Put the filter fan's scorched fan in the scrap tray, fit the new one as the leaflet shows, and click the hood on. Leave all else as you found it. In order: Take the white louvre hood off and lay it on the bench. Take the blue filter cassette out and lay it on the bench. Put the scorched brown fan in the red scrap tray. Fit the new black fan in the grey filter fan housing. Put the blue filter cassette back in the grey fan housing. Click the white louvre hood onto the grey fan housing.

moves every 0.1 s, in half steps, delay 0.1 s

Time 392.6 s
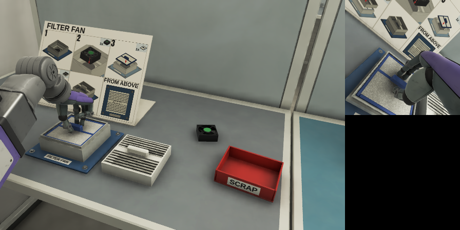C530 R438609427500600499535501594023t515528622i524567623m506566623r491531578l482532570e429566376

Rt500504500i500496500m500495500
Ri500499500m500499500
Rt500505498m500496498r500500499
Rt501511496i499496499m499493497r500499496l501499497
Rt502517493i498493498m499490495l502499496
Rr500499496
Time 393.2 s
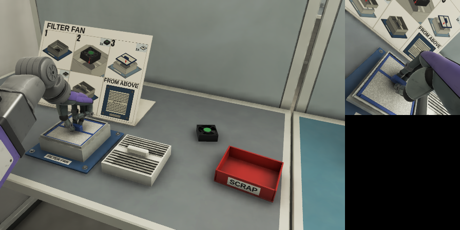C530 R438609427500600499535501594009t515536621i524560622m507559623r492531578l482532570e429566375

R503496499i499493498m499490496r500499496l502500496
R503492499r500499496l501499496
R501486498r500499496l501499496
R501480498r500499496l501499496
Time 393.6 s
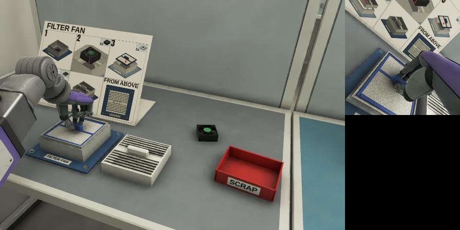C530 R438608427500600499535501594007t515537621i523559622m506559623r492530572l483531563e429565376

R501476498r500499496l501500497
R501474498r500499496l500500497
R501476498r500499496
R501480498
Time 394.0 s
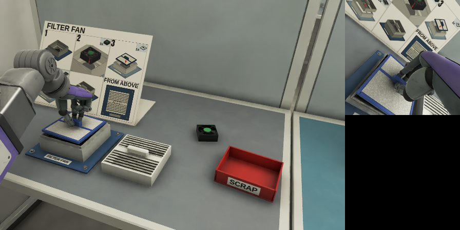C530 R438604427500600499535501594007t515537621i523559622m505558623r492528568l484530559e429561376

Rt501515494m500491496r500500496l500501499
R501494498
hold
hold
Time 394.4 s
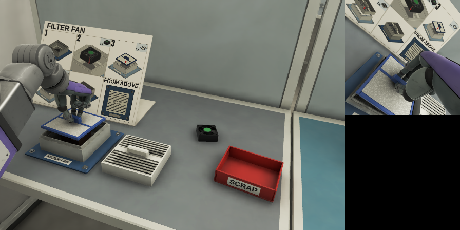C530 R438602427500600499535501594007t515537621i523559622m506558623r492528565l483531557e429560376

R522498501
R544498504r500501498l501500500
R575500509
R597500514
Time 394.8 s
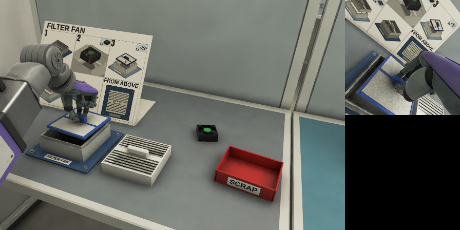C530 R444602428500600499535501594007t515537621i523559622m506558623r492529565l483531557e432560377

R614500515501500498500
R619498513
R620500511502498496500
R616500514
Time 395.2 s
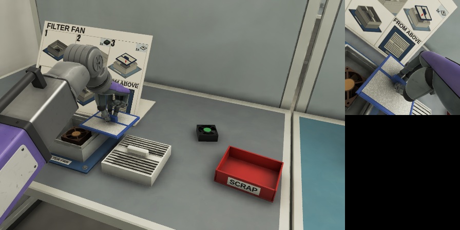C530 R466602431500600499534501594007t515537621i523559622m506558623r492529564l483531556e449560380

R615498516
R613496517503500497500
R598496517
R582498518t500515494
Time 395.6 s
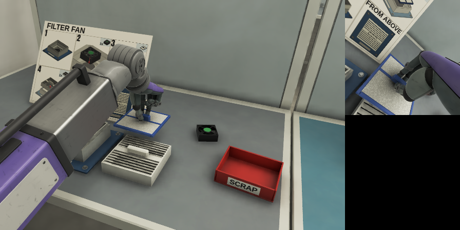C530 R488602434502600501533499594007t515537621i523559622m506558623r492529564l483531556e469560384

R564504528
R548512534
R530532526
R514550513
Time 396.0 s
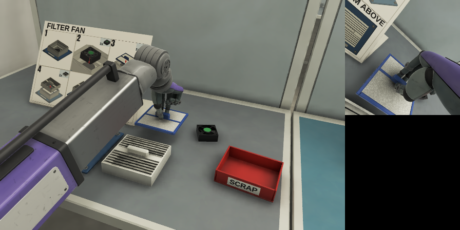C530 R501604440502600501533499594007t515537621i523559622m506558623r492529564l483531556e481561390

R505562504
R500560500
R498550499
R496534498
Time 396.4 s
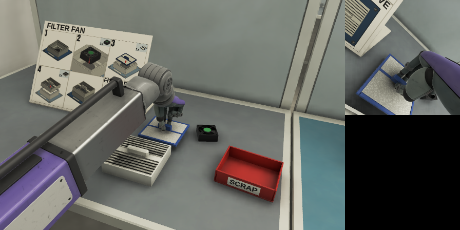C530 R502616441502600501533498594007t515537621i523559622m506558623r492529564l483531556e483570392

R499518497500498500500
hold
hold
hold
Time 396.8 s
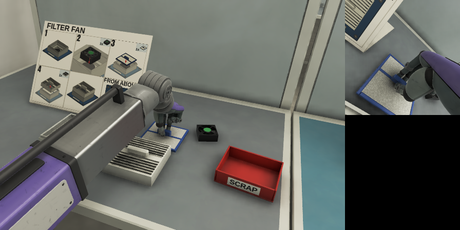C530 R502620441502600501533498595007t515537621i523559622m506558623r492529564l483531556e483575391

hold
hold
R498498499
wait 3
Rt500507497i499496499m500495498
R499496497t499500500i500499500m500499500r500500501
Rt500499500i500501500m500501500r501500500
R499496497r500500499
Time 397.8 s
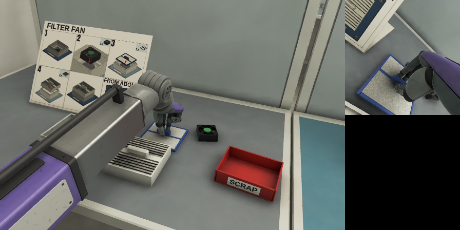C530 R501620441502600501533498595008t515536621i523560622m506559623r492529564l483531557e483574392

R501494498t500500499i500502500m500501500r500500499
R501490498t500499500m500501500
R500474500t500495499i500505500m500505499r499500500l500500501
R498454499t500491500i500510500m500510499r499500503l500499505
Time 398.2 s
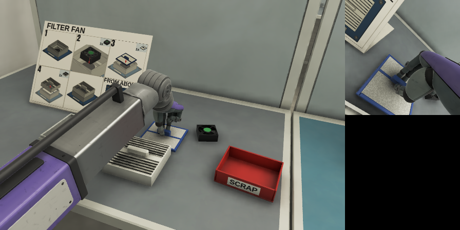C530 R501619441502600501533498595012t515534621i523561622m506560623r493529565l483531557e482574391

R490426498t500488501i500514501m500512500r499501509l499500508
R479412493t500487501i500514501m500513500l499500506
R447426486t500488500i500513500m500512500r499501506l499502508
R418452477500502500500t500488500i500512500m500512500r499502505l500502507
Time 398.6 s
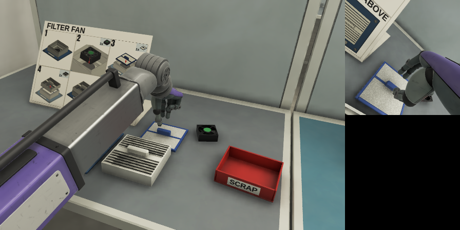C530 R499607441502600501533498595036t515523622i523575623m506573623r492529572l482530563e481563392

R396476472499502502500t500488500i500512499m500511500
R389490469t500488500i500511499m500511500l500501502
R385498469r500500501l500500502
R382502470499502502500i500503500l500500502
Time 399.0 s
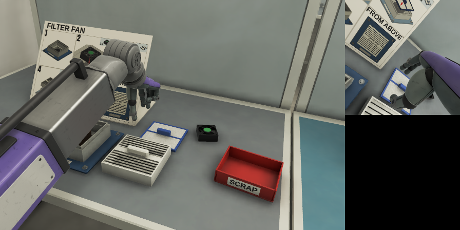C530 R481600437502600501534499594065t515508622i524590623m506587623r491531578l482532569e464558386

R380500469498502504500i500499500
R379500471
R385498474i500498500
R395500476499500502500
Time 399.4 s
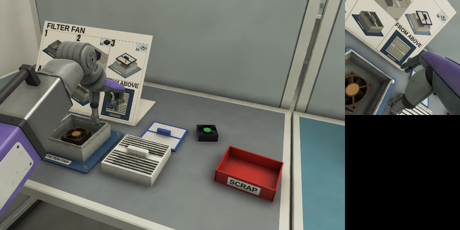C530 R457601431501600500535499594072t515504622i523592622m506591623r491531579l482532570e444559380

R419510480
R447526486
R474548491498500504500
R490562493
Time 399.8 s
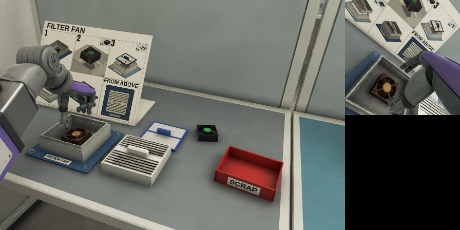C530 R440603427501600500535500594072t515504622i523591622m506591623r491531579l482532570e430561376

R500560496
R501546498500500500500
R501526498
hold
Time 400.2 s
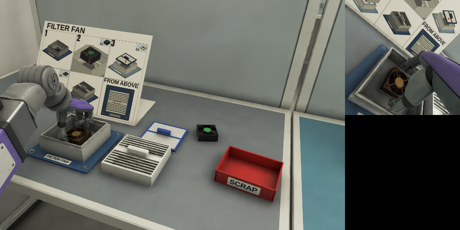C530 R438615427500600499535501594072t515504622i523591622m506591623r491531579l482532570e429571375

hold
hold
Rt500502500i500491501m500496500
R503500499t500503500i500490501m500495500
Rt500503500m500495500
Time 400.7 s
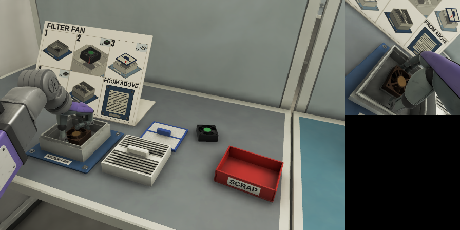C530 R438616427500600499535501594069t515505622i524589622m506591623r491531579l482532570e429572375

Rt500503500i501500500m500495500
R502498496t500503500i500501500m500495500
Rt500503500m500495500
Rt500504500m501500500
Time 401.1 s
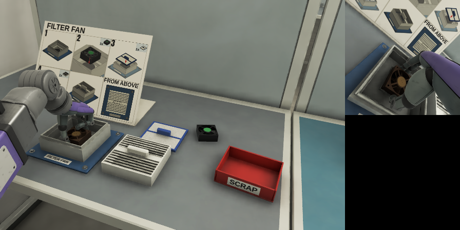C530 R438616427500600499535501594060t515509622i524585623m506584623r491531579l482532570e429572375

Rt500504500
Rt500502500
Rt500505499i500497500m499495499r500500498l501500499
Rt501512499i499493500m499491499r500499496l501500497
Rt501517497i499490500m499488498l502499496
R503496499r500499496l502499496
R503492499t501518497i500491500r500499496l502500496
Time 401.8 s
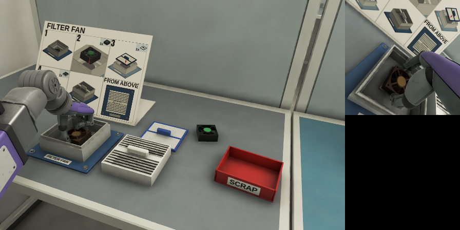C530 R438616427500600499535501594055t515513622i523583623m506583623r491531576l483531567e429572375

R503484499r500499496l501499496
R503476499r500499496l501499496
R501464498i499491500r500499496l501499496
R500456500r500499496
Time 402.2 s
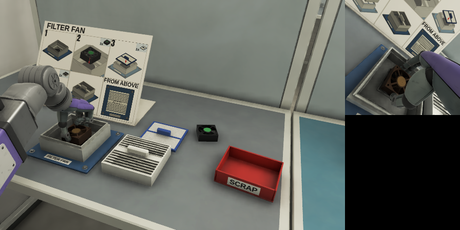C530 R438613427500600499535501594055t515513622i524583623m506583623r491529572l484530562e429570375

R500454500r500499496l500500498
R501456498r500499496l500501498
R501466498
R501474498r500500496l500501499
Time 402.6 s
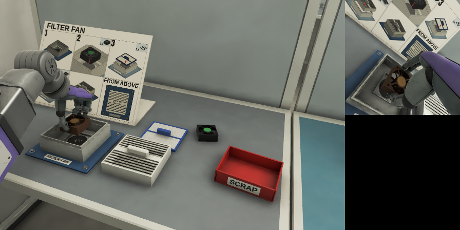C530 R438604427500600499535500594055t515513622i524583623m506583623r492528568l483530558e429563376

R501486498
hold
Rr500500497
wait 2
R520498494500502500500
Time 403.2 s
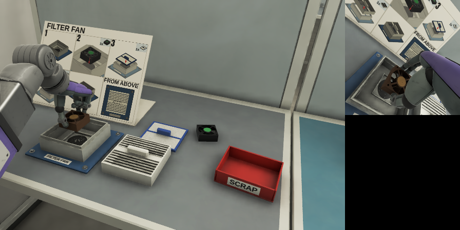C530 R438602427500600499535501594055t515513622i524583623m506583623r492528565l483531557e429560376

R543498486500506500500
R572498479500510500500
R593498477500514500500
R604498476500518500500
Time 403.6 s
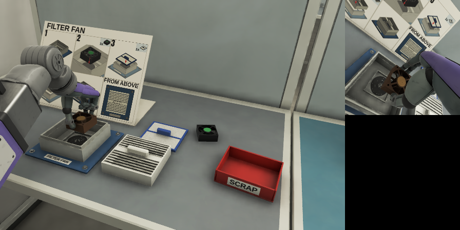C530 R446602425500600499539501592055t515513622i524583623m506583623r492528565l483531557e434561374

R609498476500522500500
R611498472500526500500
R612496468501528498500
R610498468501528498500
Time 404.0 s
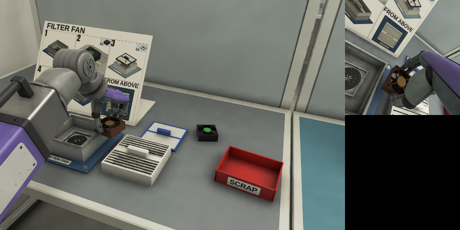C530 R467602420499600499551501586055t515513622i524583623m506583623r492528565l483531557e449560372

R610500468500530500500
R611500470500530500500
R609498471501532498500
R608496473501532498500
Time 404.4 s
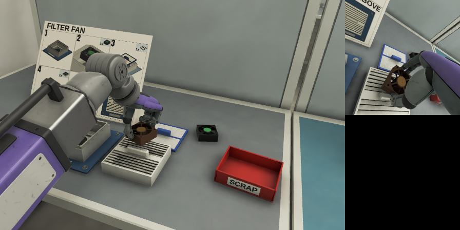C530 R489603414498600500567501574055t515513622i523583623m506583623r492528565l483531557e463560369

R610496474500532500500
R612498475500532500500
R612500475500530500500t500518497r500501498l501500500
R610500474499530497500
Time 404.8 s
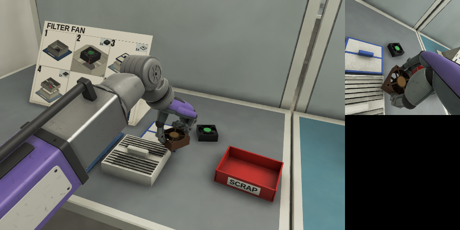C530 R511602409498600501582501557055t515513622i523583623m506583623r492528565l483531557e478560369

R612498473499528497500
R611496472501526498500
R612496473500524500500
R607498475500522500500
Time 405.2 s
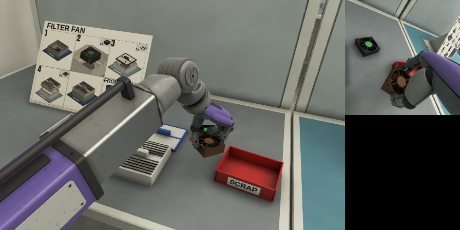C530 R533602404498600501591501541055t514513622i523583623m506583623r492529564l483531556e495559369

R602498477501518498500
R581502479501514498500
R559506484499510497500
R534516491
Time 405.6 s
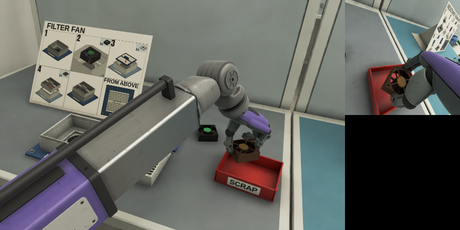C530 R555603399497600502596502528055t514513622i523583623m506583623r492529564l483531556e514559369

R517520496501502498500
R505516498
hold
hold
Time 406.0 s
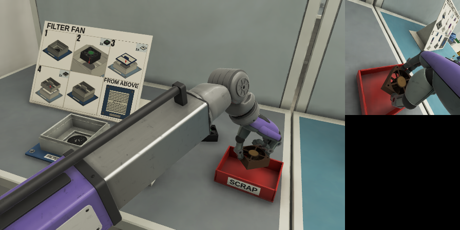C530 R558606398498600502596501526055t514513622i523583623m506583623r492529564l483531556e515562369

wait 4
R498498499
hold
hold
hold
R499510497499500502500
R501522498
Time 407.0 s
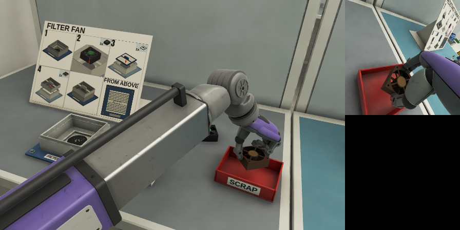C530 R558606398498600502596501526055t514513622i523583623m506583623r492529564l483531556e515562369

R501532498497502503500
R501532498
R498534499
R499532497
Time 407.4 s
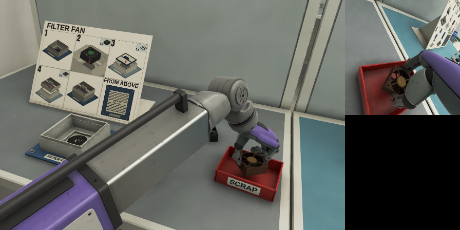C530 R558612398497600500597503525055t514513622i523583623m506583623r492529564l483531556e516567370

R499524497
R501518498
R500510500
R499508497
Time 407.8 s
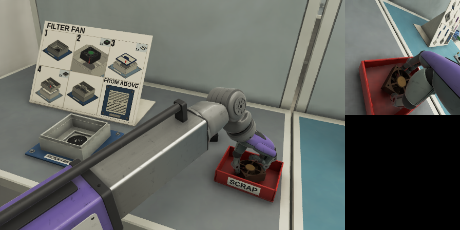C530 R558618398497600500597503525055t514513622i523583623m506583623r492529564l483531556e516571370

hold
R499500497
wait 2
Rt501509499i500496500m500495500r500500499
R498498499t500501500i500501500m500501500r500500501
Rt500499500r499500500
R498496499r500500499
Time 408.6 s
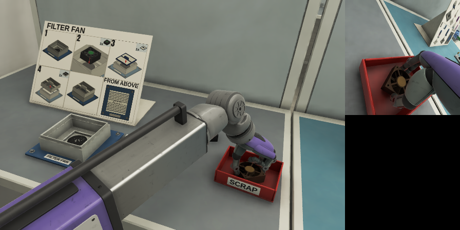C530 R558619398497600500597503525058t514512622i524585623m506585623r492529565l483531556e515572370

R500494500t500499500i500501500m500501500r500500499
R500490500t500499500
R498474499t500495500i500505500m500505500r500500501l500500501
R497458501t500493500i500506500m500506500r500500504l499500505
